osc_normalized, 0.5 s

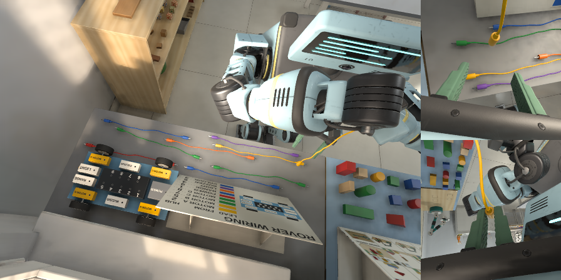R 461 -12 1153, -29 64 -71, -91 -42 0, 12. L 417 -31 849, 45 -25 -86, -49 -87 0, 65. Base. Camera 713 -382 1565, -39 2 -92, -6 100 5

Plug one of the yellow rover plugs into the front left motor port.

[0.000, 0.000, 0.000, 0.000, 0.000, 0.000, 1.00, 0.000, 0.000, 0.000, 0.000, 0.000, 0.000, -0.18, 0.000, 0.000, 0.000]
